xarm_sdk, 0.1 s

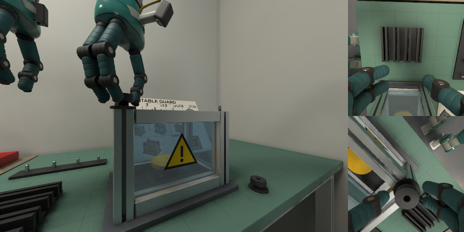R 395 -5 210, 0 0 -100, -86 51 0, 43, tips 0 -31 146, 12 30 146, -12 30 147. L 448 172 237, 0 0 -100, 99 13 0, 43, tips 0 31 145, 12 -30 146, -12 -30 146. Base. Head -17 0. Camera 187 -27 175, 96 -30 0, -30 -96 0
right.set_servo_cartesian([395.4, -4.7, 210.5, -179.9, 0.0, -120.8])
right.set_gripper_position(293)
right.move_thumb(0.0, -30.9, 145.7)
right.move_index(11.5, 29.7, 146.3)
right.move_middle(-11.5, 29.6, 146.6)
left.set_servo_cartesian([447.7, 171.9, 237.0, -179.8, 0.1, 97.7])
left.set_gripper_position(292)
left.move_thumb(0.0, 30.6, 145.3)
left.move_index(11.5, -29.9, 146.1)
left.move_middle(-11.5, -29.8, 146.3)
base.move(0.0, 0.0, 0.0)
head.move(-17.2, 0.0)

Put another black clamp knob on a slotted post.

right.set_servo_cartesian([395.4, -4.6, 218.1, -179.9, 0.0, -120.8])
right.set_gripper_position(296)
right.move_thumb(0.0, -31.7, 145.2)
right.move_index(11.5, 30.2, 146.2)
right.move_middle(-11.5, 29.8, 146.5)
left.set_gripper_position(294)
left.move_thumb(0.0, 31.3, 145.1)
left.move_index(11.5, -29.2, 146.0)
left.move_middle(-11.5, -29.1, 146.2)
base.move(-0.1, 0.0, 0.0)
head.move(-17.0, 0.0)
